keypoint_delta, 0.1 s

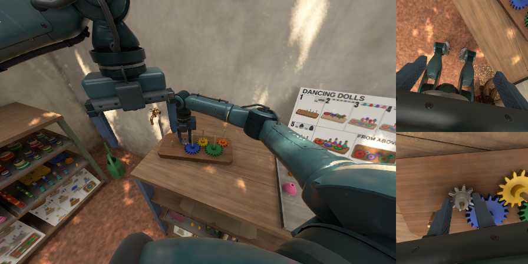R -64 433 489, 0 100 0, 100 0 1, 35. L -112 175 217, 0 100 0, 92 0 39, 110. Base. Camera 486, 0 62 78, 100 0 0

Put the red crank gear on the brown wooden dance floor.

R500497500 L500498500
